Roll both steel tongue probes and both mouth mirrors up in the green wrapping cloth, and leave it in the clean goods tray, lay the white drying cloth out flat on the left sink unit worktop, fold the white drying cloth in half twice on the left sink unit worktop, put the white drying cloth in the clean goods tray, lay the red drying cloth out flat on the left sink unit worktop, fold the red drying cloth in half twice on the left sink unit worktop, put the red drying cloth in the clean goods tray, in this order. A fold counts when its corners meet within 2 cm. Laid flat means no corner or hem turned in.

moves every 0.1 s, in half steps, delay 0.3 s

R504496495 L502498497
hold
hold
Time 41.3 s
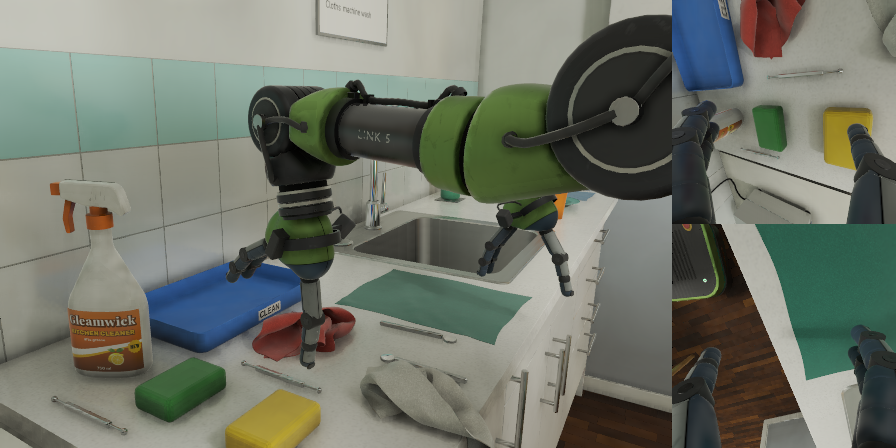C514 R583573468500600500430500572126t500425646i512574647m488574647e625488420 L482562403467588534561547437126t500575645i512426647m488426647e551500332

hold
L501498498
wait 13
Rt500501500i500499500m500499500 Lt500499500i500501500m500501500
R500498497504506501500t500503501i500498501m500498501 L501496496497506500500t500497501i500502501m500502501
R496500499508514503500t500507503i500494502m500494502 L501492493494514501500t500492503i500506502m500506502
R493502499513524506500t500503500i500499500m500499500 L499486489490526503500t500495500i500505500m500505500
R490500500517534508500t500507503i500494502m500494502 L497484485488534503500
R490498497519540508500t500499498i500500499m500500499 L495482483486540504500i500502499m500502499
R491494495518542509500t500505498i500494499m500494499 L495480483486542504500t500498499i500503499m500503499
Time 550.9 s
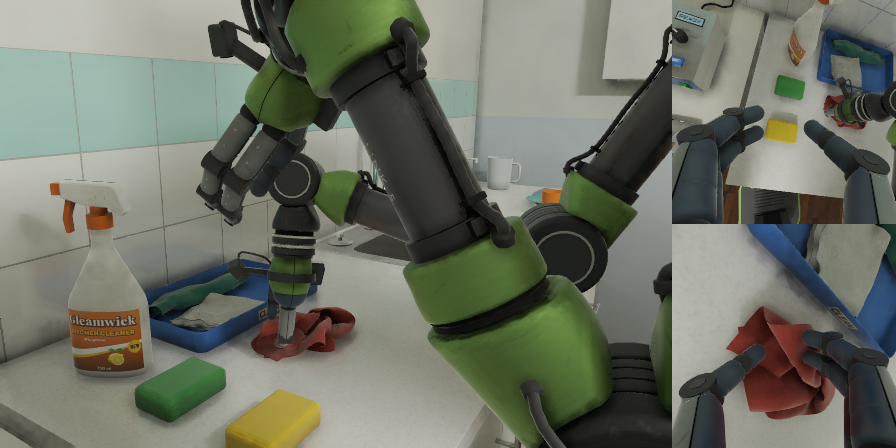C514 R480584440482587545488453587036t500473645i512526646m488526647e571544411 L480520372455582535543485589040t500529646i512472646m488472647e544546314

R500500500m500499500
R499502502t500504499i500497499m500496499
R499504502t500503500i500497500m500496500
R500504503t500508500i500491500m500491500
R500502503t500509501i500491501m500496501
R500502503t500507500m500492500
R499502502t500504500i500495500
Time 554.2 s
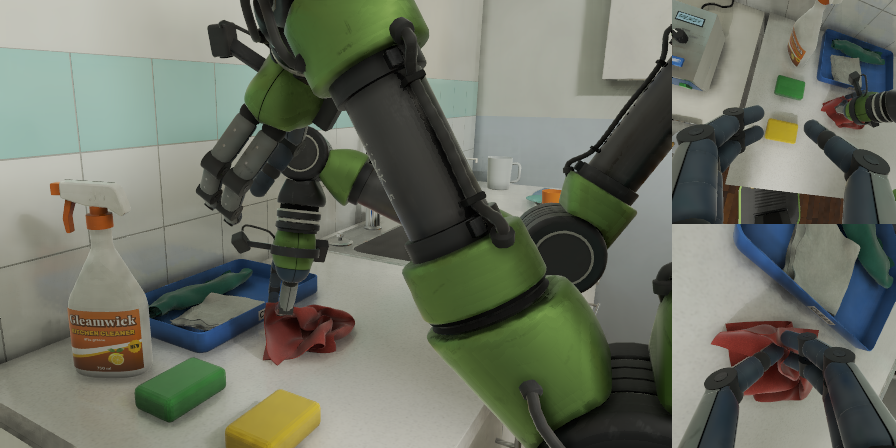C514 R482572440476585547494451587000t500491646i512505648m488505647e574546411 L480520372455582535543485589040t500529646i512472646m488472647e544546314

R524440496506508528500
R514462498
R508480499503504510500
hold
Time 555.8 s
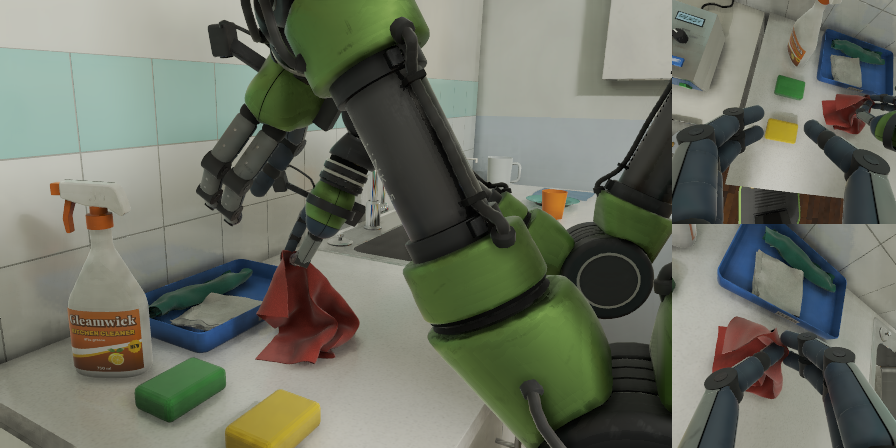C514 R488554440459574553514448584000t500492646i512505648m488505647e584550409 L480520372455582535543485589040t500529646i512472646m488472647e544546314

R500386487477508538500
R496384486475508539500
R492382484471508536500
R490382484467508535500
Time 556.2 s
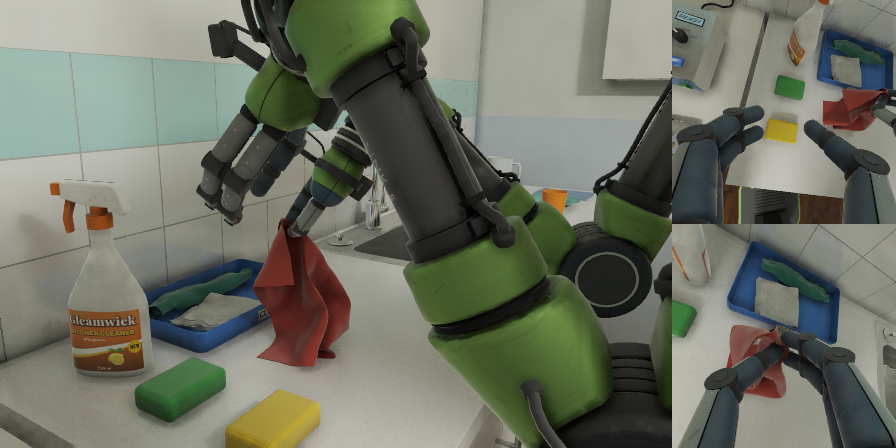C514 R487539438447570548525460588000t500492646i512505648m488505647e584550410 L480520372455582535543485589040t500529646i512472646m488472647e544546314

R488384483467508532500
R488398486470506528500
R491420488478504521500
R496450492486502514500
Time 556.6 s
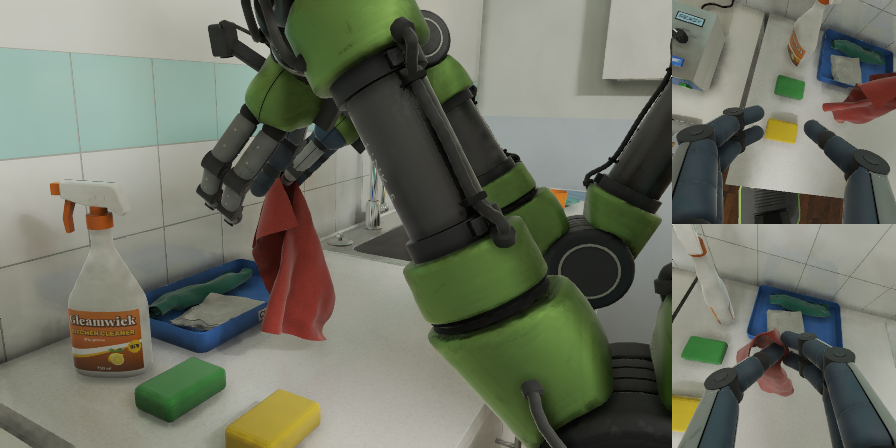C514 R485520435436566539536481591000t500492646i512505648m488505647e578547414 L480520372455582535543485589040t500529646i512472646m488472647e544546314

hold
R501490498
hold
hold
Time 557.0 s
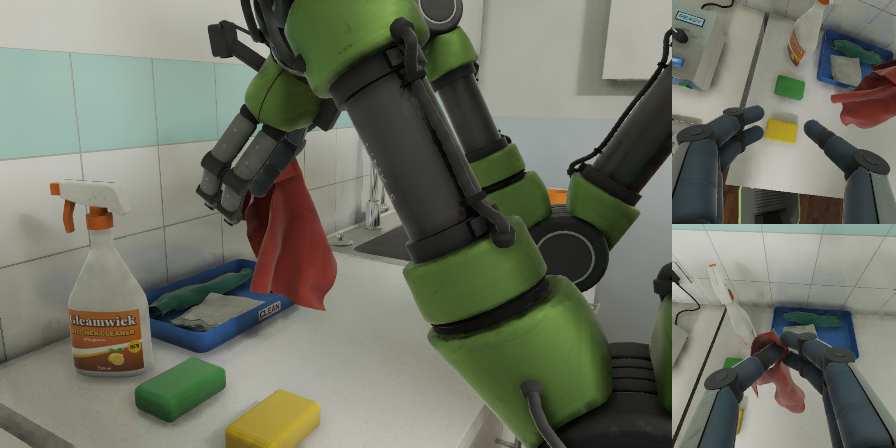C514 R484508434429562533540496592000t500492646i512505648m488505647e574545416 L480520372455582535543485589040t500529646i512472646m488472647e544546314

hold
hold
hold
hold
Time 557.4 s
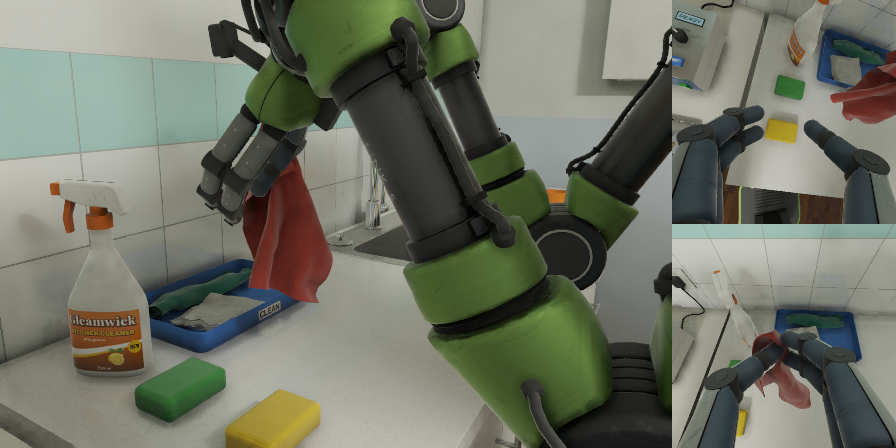C514 R483508434429562533540497592000t500492646i512505648m488505647e574545416 L480520372455582535543485589040t500529646i512472646m488472647e544546314

hold
hold
hold
hold
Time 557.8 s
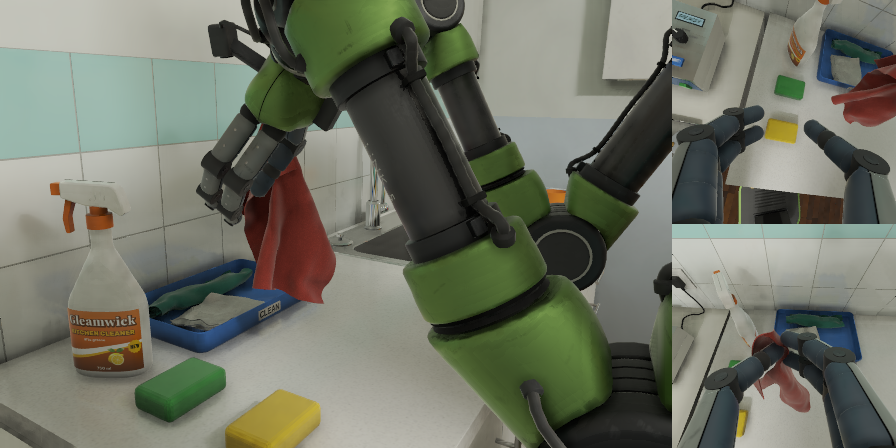C514 R483508434429562533540497592000t500492646i512505648m488505647e574545416 L480520372455582535543485589040t500529646i512472646m488472647e544546314

hold
hold
hold
hold
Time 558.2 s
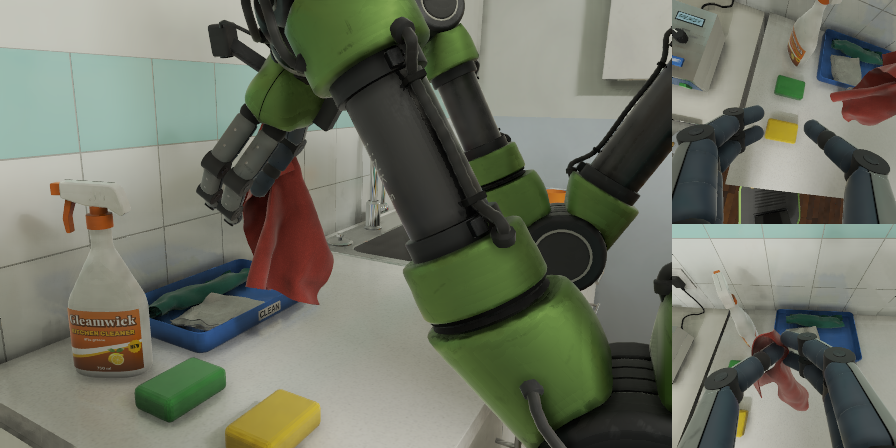C514 R483508434429562533540497592000t500492646i512505648m488505647e574545416 L480520372455582535543485589040t500529646i512472646m488472647e544546314

hold
hold
hold
hold
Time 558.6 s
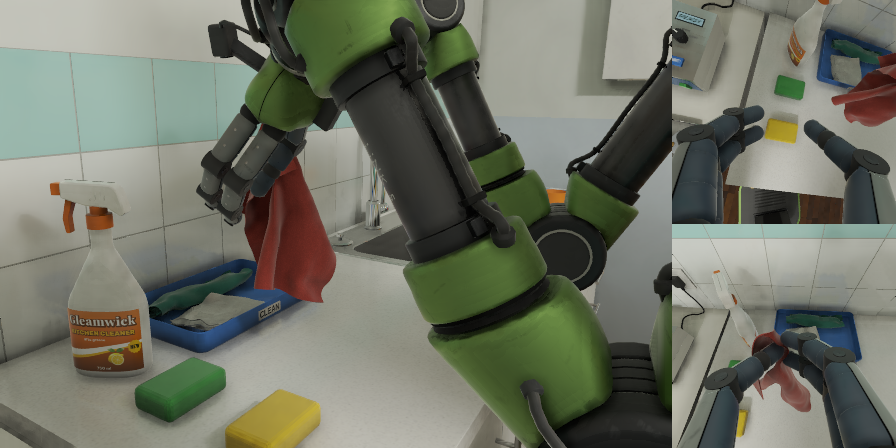C514 R483508434429562533540497592000t500492646i512505648m488505647e574545416 L480520372455582535543485589040t500529646i512472646m488472647e544546314

hold
B499499499
B496493497
B491485493
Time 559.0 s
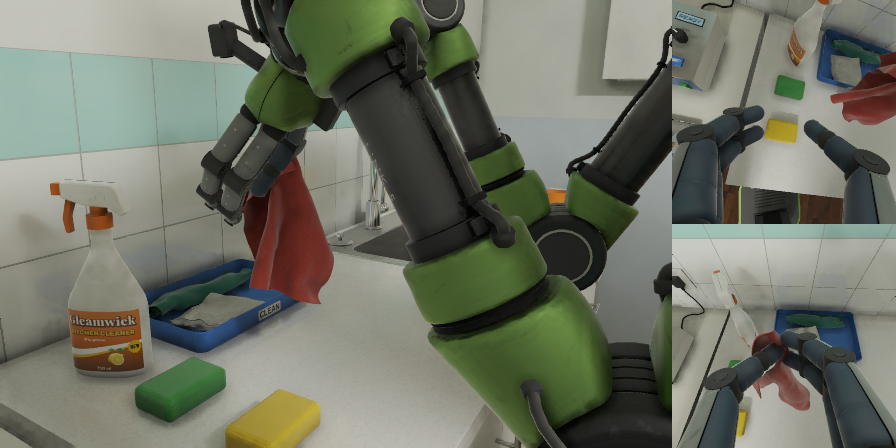C514 R483508434429562533540497592000t500492646i512505648m488505647e574545416 L480520372455582535543485589040t500529646i512472646m488472647e544546314

B486476489
B480468485
B476460482
B472454479
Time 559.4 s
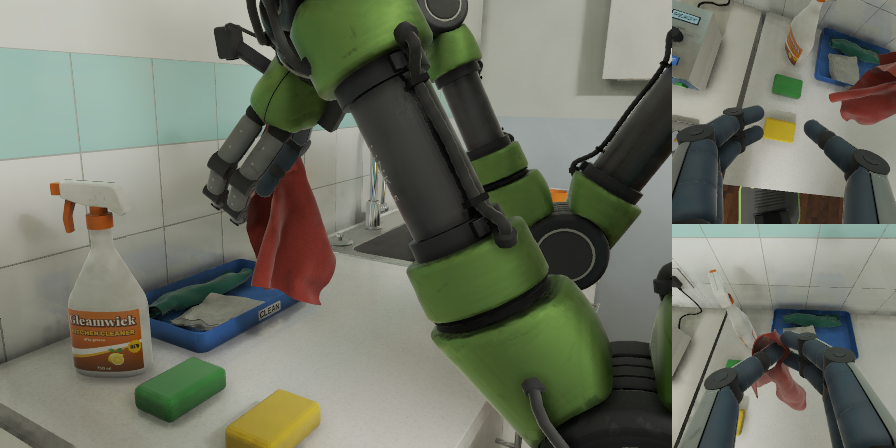C514 R487508438429562534541496591000t500492646i512505648m488505647e581545421 L484520376456582536544485588040t500529646i512472646m488472647e549546320

R504498501 B469450476
B466447474
B465444473
B464443473
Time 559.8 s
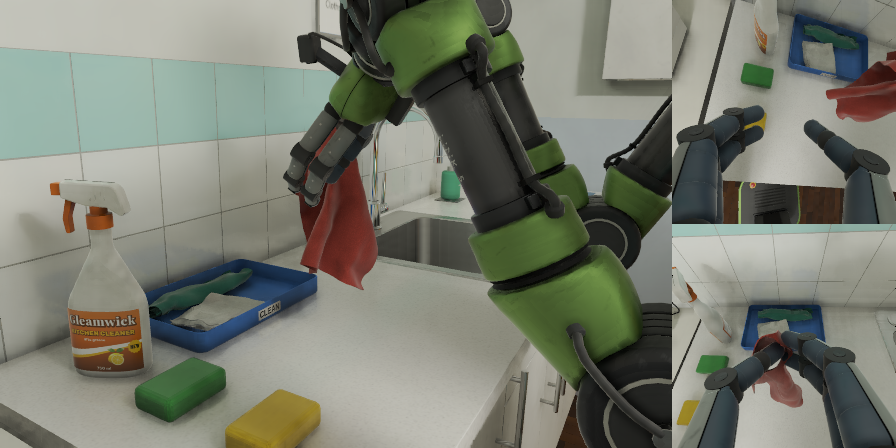C514 R511508460431562538546497589000t500492646i512505648m488505647e604545438 L503520398458582539549485586040t500529646i512472646m488472647e565546339

B464443473
B465445474
B468448476
B471453478
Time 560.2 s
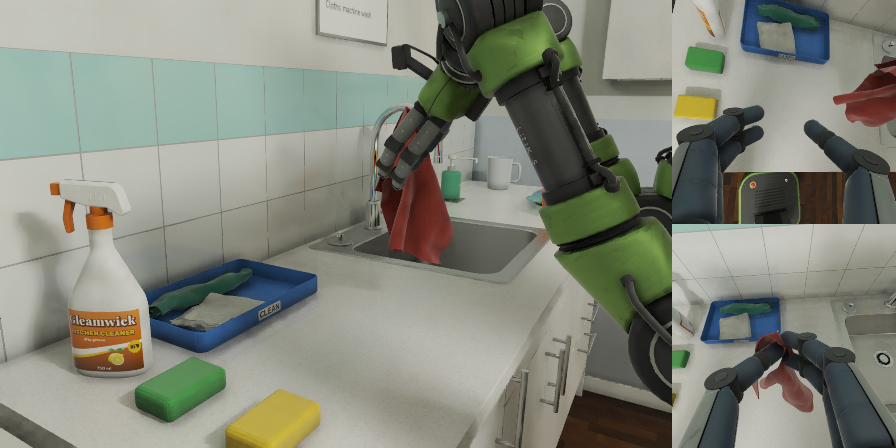C514 R543508486435562544553497584000t500492646i512505648m488505647e634545457 L531520426461582542556485581040t500529646i512472646m488472647e588546362

B474459480
B479466483
B484473487
B489481491
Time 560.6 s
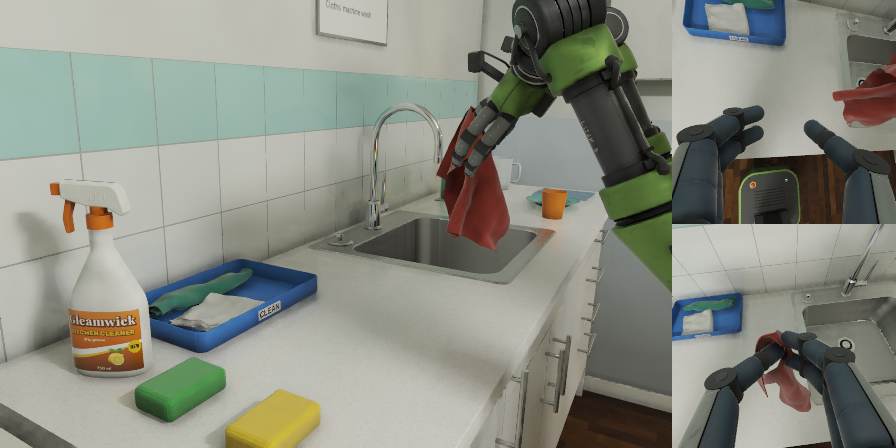C514 R574508508438562548559497580000t500492646i512505648m488505647e661545471 L558520448464582544562486577040t500529646i512472646m488472647e608546379

B494490495
hold
hold
hold
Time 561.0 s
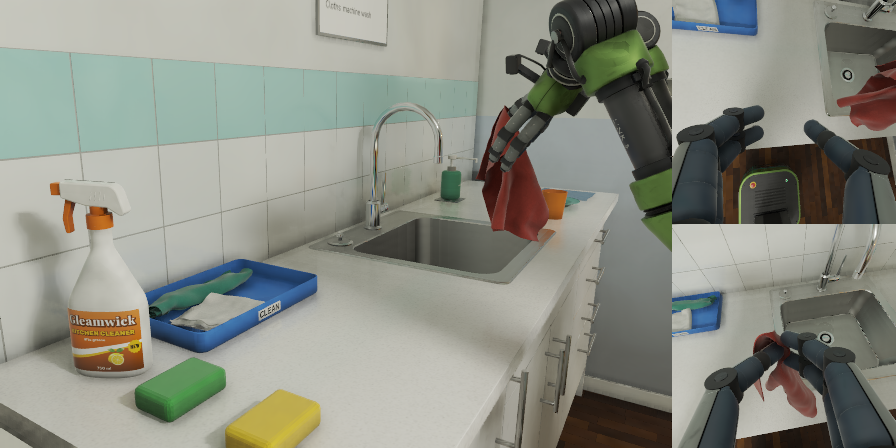C514 R590508517439562550562497578000t500492646i512505648m488505647e673545476 L571520458465582546565486575040t500529646i512472646m488472647e617546386

hold
hold
hold
hold
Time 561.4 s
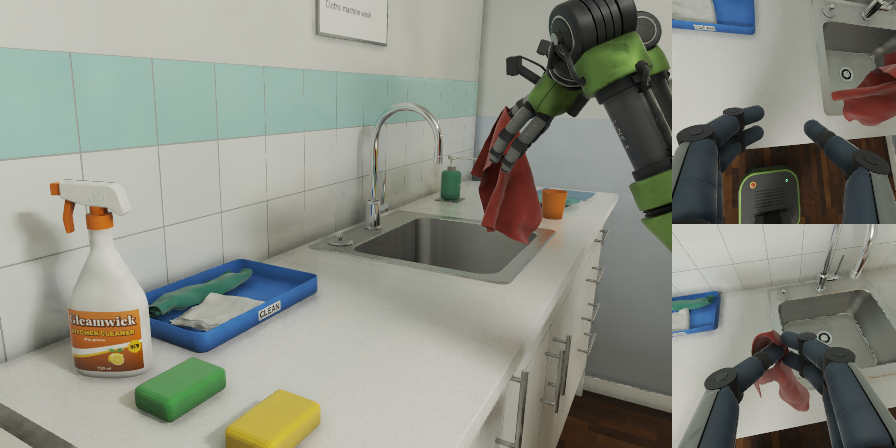C514 R589508517440562550562497578000t500492646i512505648m488504647e673545476 L570520458466582546565485575040t500529646i512472646m488472647e617546386

hold
hold
R500498497
hold
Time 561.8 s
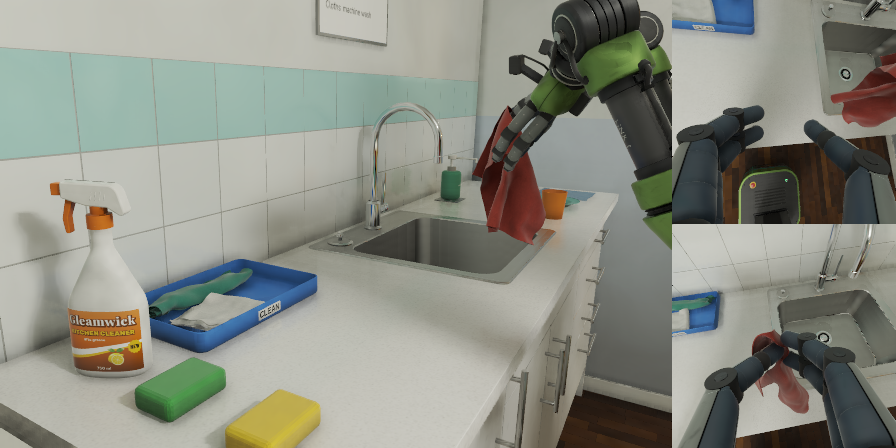C514 R590508517440562550562497578000t500492646i512505648m488504647e673545476 L571520458466582546565485575040t500529646i512472646m488472647e617546386

hold
hold
hold
hold
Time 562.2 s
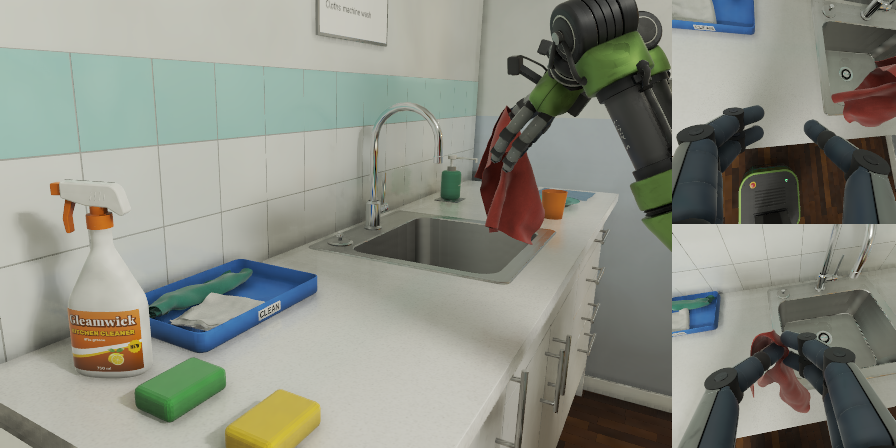C514 R589508517440562550562497578000t500492646i512505648m488504647e673545476 L570520458466582546565485575040t500529646i512472646m488472647e617546386

hold
hold
hold
hold
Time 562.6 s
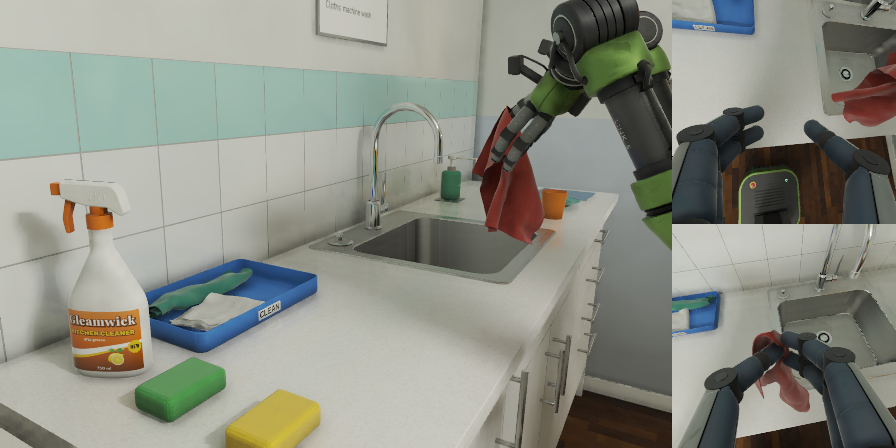C514 R589508517440562550562497578000t500492646i512505648m488504647e673545476 L570520458466582546565485575040t500529646i512472646m488472647e617546386

hold
hold
hold
hold
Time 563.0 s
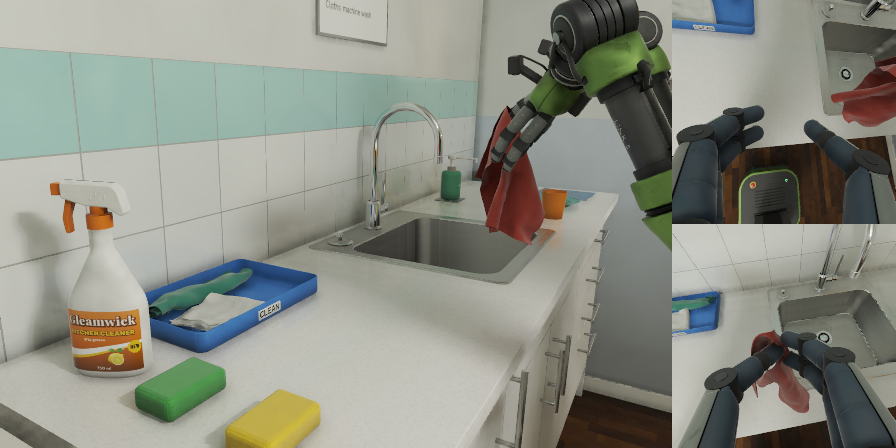C514 R589508517440562550562497578000t500492646i512505648m488504647e673545476 L570520458466582546565485575040t500529646i512472646m488472647e617546386

hold
hold
hold
hold
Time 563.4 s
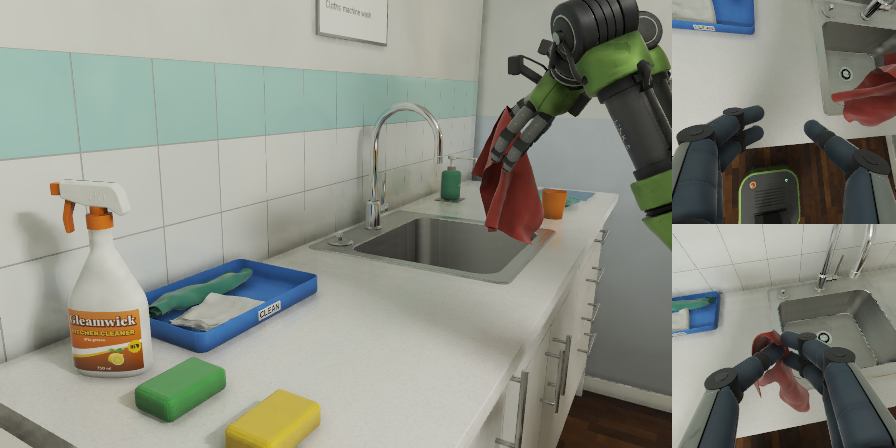C514 R589508517440562550562497578000t500492646i512505648m488504647e673545476 L570520458466582546565485575040t500529646i512472646m488472647e617546386

hold
hold
hold
hold
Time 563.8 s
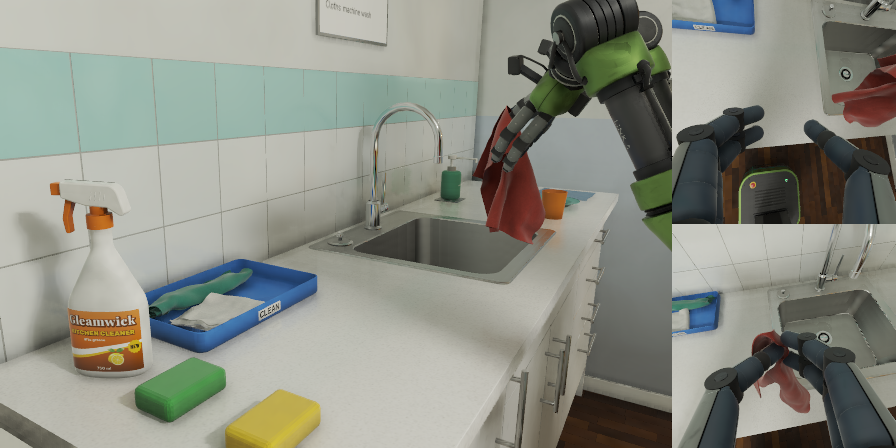C514 R589508517440562550562497578000t500492646i512505648m488504647e673545476 L570520458466582546565485575040t500529646i512472646m488472647e617546386

hold
hold
hold
hold
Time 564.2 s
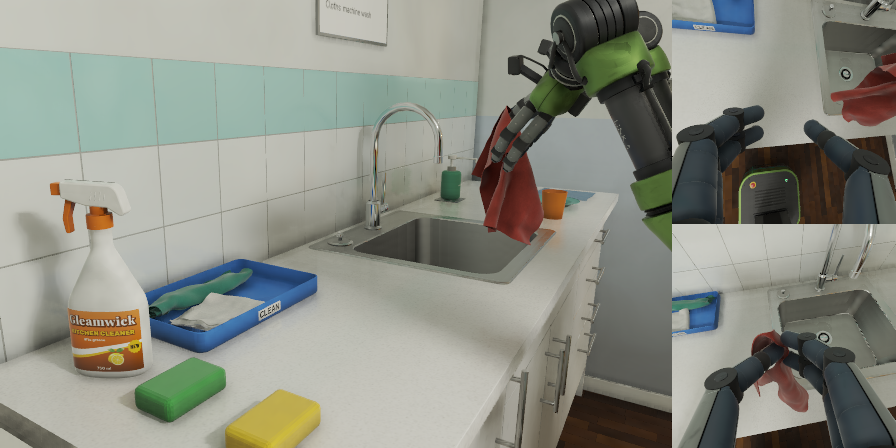C514 R589508517440562550562497578000t500492646i512505648m488504647e673545476 L570520458466582546565485575040t500529646i512472646m488472647e617546386

hold
hold
hold
hold
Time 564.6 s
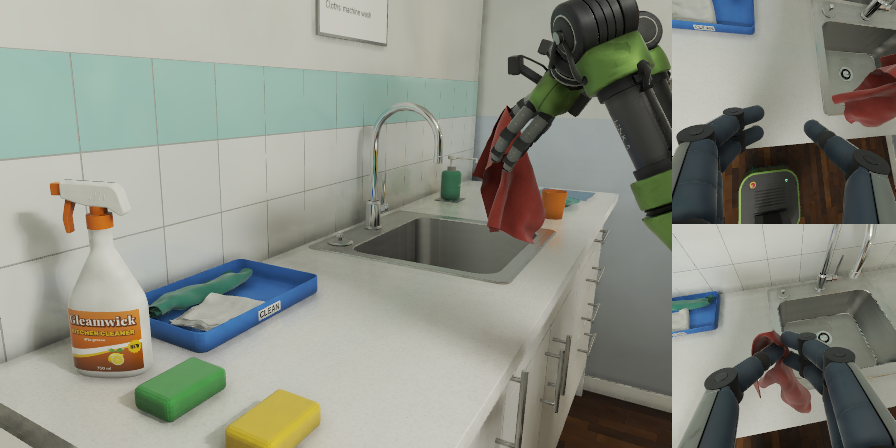C514 R589508517440562550562497578000t500492646i512505648m488504647e673545476 L570520458466582546565485575040t500529646i512472646m488472647e617546386

hold
hold
hold
hold
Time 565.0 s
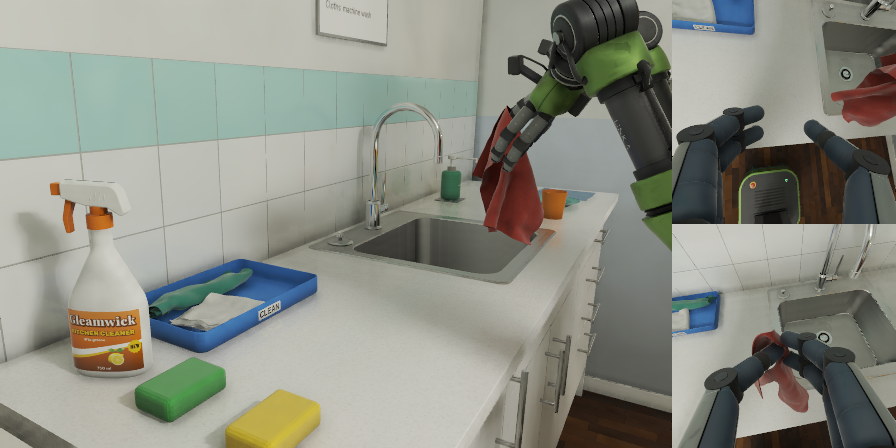C514 R589508517440562550562497578000t500492646i512505648m488504647e673545476 L570520458466582546565485575040t500529646i512472646m488472647e617546386

hold
hold
hold
hold
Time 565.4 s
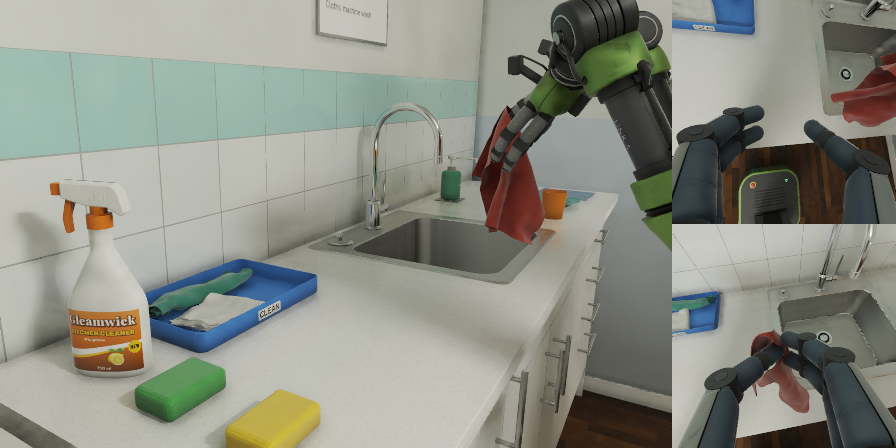C514 R589508517440562550562497578000t500492646i512505648m488504647e673545476 L570520458466582546565485575040t500529646i512472646m488472647e617546386

hold
hold
hold
hold
